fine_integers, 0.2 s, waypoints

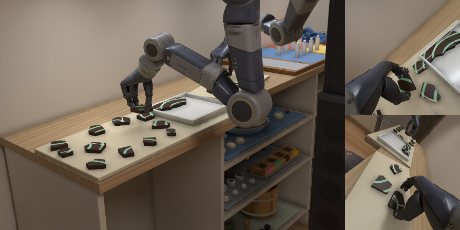R 532 -342 47, 1 1 -100, 10 100 1, 64, tips 15 8 124, 23 86 126, 6 87 126, -10 40 66, -22 39 59. L 441 217 81, 2 0 -100, -100 8 -2, 42, tips 15 -17 124, 24 -75 125, 7 -74 125, -10 -42 56, -22 -42 51. Base. Camera -543 1140 532, 64 -69 -34, -74 -67 -4
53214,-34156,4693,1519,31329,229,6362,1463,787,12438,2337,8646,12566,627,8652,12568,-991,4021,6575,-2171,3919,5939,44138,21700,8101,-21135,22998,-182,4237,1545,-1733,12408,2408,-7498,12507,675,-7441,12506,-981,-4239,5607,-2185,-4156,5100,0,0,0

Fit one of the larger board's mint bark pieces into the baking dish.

53222,-34134,4695,1520,31329,229,6382,1469,759,12437,2334,8667,12565,631,8672,12571,-991,4024,6581,-2156,3913,5939,45052,17391,8644,-21385,22847,-261,2761,1527,-2601,12272,2368,-7033,12445,657,-6999,12410,-992,-4266,5598,-2149,-4158,5092,-17,2,0
